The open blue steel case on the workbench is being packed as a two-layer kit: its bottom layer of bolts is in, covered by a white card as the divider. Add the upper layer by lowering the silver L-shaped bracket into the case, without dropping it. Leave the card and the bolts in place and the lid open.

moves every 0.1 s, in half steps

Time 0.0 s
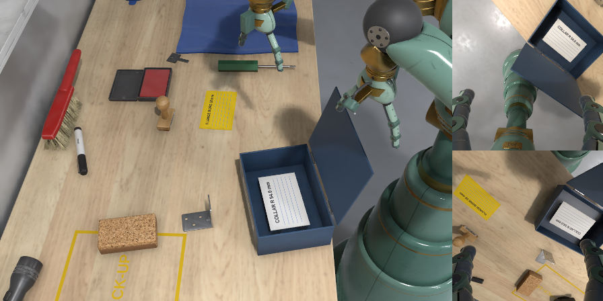C550 R508647424500600500566500425083t500451596i500549597e522631480 L544636370500600500434500575083t500550596i500451597e593617338

R504498501t500501500i500499500 L504498501
R502500497500498500500t500509500i500488500
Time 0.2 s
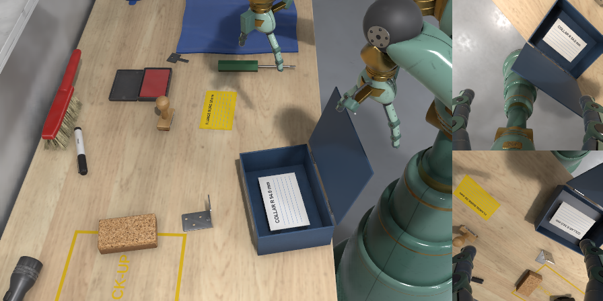C550 R508647424500600500566500425083t500451596i500549597e522631480 L544636370500600500434500575083t500550596i500451597e593617338

R498500492500496500500t500512500
R494502484500494500500t500511499i500490499e493496486
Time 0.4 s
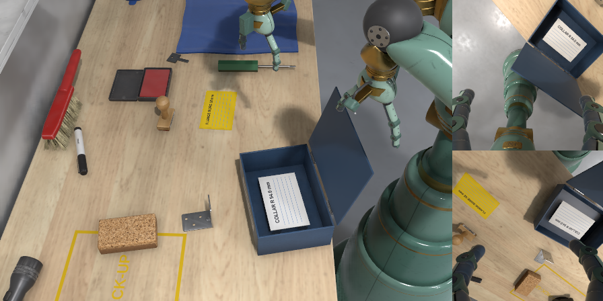C550 R508647423500600500568500427067t500460597i500538597e521631479 L544636370500600500434500575083t500550596i500451597e593617338

R491506474500490500500t500508499i500490499e490492479
R486508464500484500500t500507500i500489500e487494469
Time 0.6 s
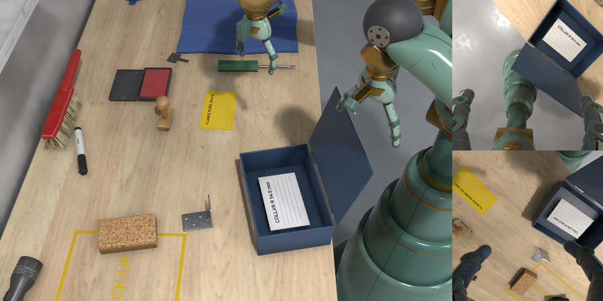C550 R506648420500600500571500430057t500465596i500533597e521630477 L544636370500600500434500575083t500550596i500451597e593617338

R483510454499480502500t500506500i500488500e483494457
R479510449499478502500t500505500i500495500e484490453
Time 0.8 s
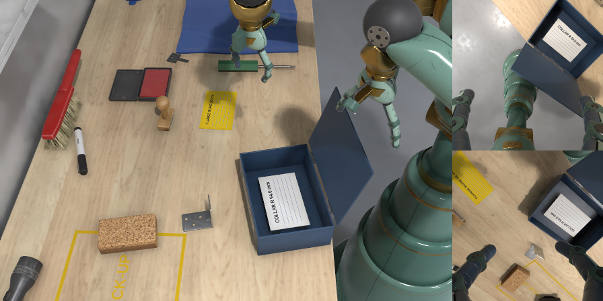C550 R504649416500600500575500434049t500468596i500528597e519629473 L544636370500600500434500575083t500550596i500451597e593618338

R475512447500476500500t500505500i500495500e485488451
R474518446500474500500t500507500i500496500e487492448
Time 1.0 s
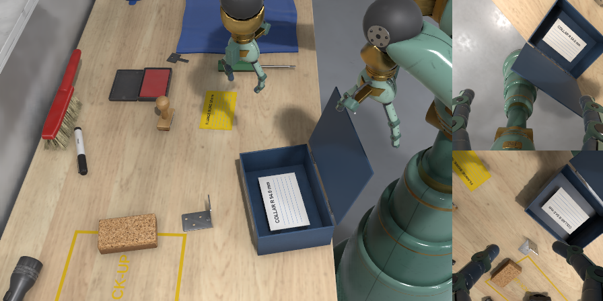C550 R500651409500600500582500443042t500472596i500525597e517628468 L544636370500600500434500575083t500550596i500451597e593617338

R473520448499470502500t500497500i500497500e488500443
R473522448499468502500t500511498i500478494
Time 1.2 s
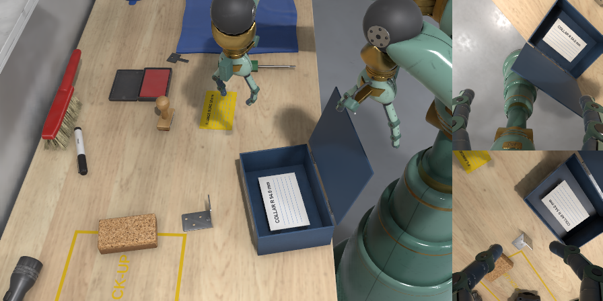C550 R496654403500600499589500454039t500472596i500522597e516628462 L544636370500600500434500575083t500550596i500451597e593617338

R471526449500470500500t500504500i500499500
R475526452502470501500t500519496i500479492
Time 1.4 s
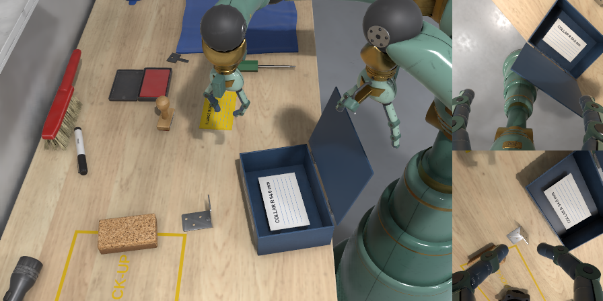C550 R494656399501600500592499462023t500479596i500513595e515629456 L544636370500600500434500575083t500550596i500451597e593617338

R480524455501468503500t500499501i500509502
R484524460499468502500
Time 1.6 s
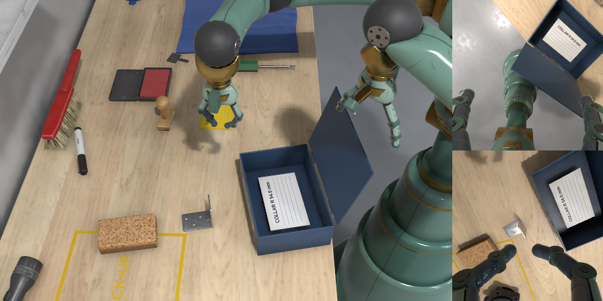C550 R490660392500600500597500476018t500483595i500512595e515629451 L544636370500600500434500575083t500550596i500451597e593617338

R484524463500470500500
R486524467500472500500
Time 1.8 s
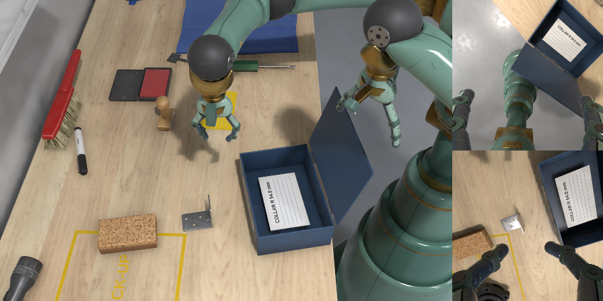C550 R489662389500600500599500485030t500479596i500519597e515630446 L544636370500600500434500575083t500550596i500451597e593617338

R490524472499472502500
R493522478499474502500
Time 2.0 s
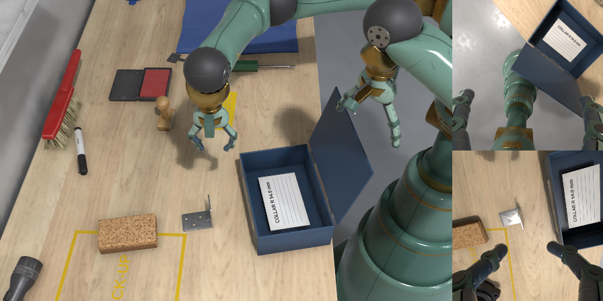C550 R487665386500600500600500495032t500478597i500521597e515631442 L544636370500600500434500575083t500550596i500451597e593617338

R493520481500478500500i500501500
R496518485500480500500
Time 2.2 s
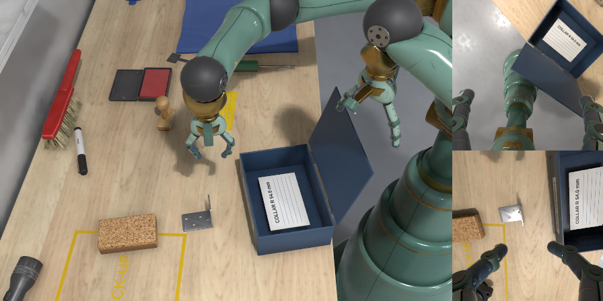C550 R486668383500600500600500506033t500478597i500522597e516632440 L544636370500600500434500575083t500550596i500451597e593617338

R498514489500484500500
R501510491500488500500
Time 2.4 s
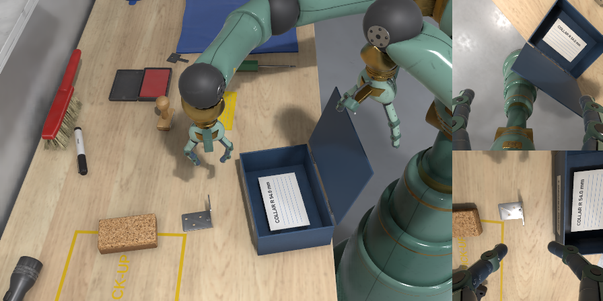C550 R485670382500600500599500512033t500478597i500522597e516632438 L544636370500600500434500575083t500550596i500451597e593617338

R502506497500492500500
R503502499
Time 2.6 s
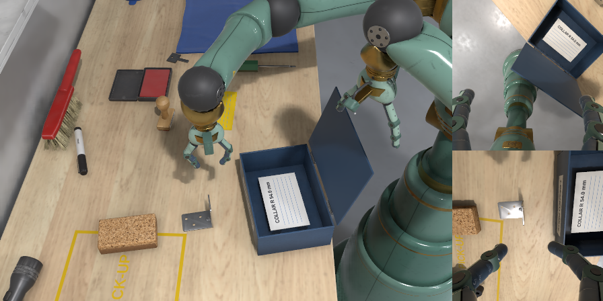C550 R485670382500600500599500514033t500478597i500522597e516633437 L544636370500600500434500575083t500550596i500451597e593617338

hold
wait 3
R507496500
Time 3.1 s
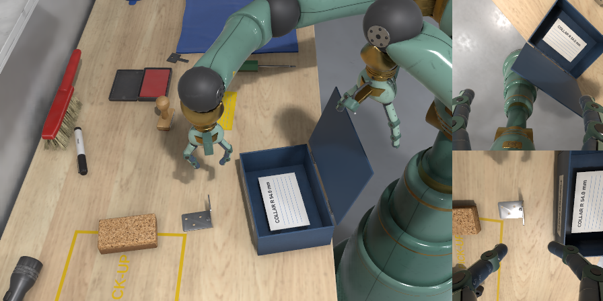C550 R485670382500600500599500514033t500478597i500522597e516633437 L544636370500600500434500575083t500550596i500451597e593617338

hold
R506496502
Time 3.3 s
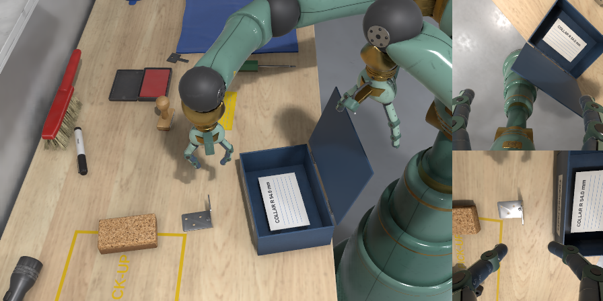C550 R485670382500600500599500514033t500478597i500522597e516633437 L544636370500600500434500575083t500550596i500451597e593617338

hold
hold
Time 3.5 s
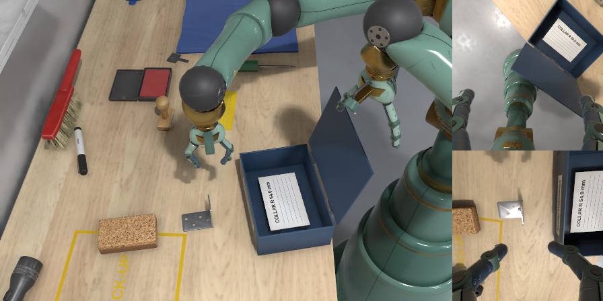C550 R485670382500600500599500514033t500478597i500522597e516633437 L544636370500600500434500575083t500550596i500451597e593617338

R504502501
R503508499
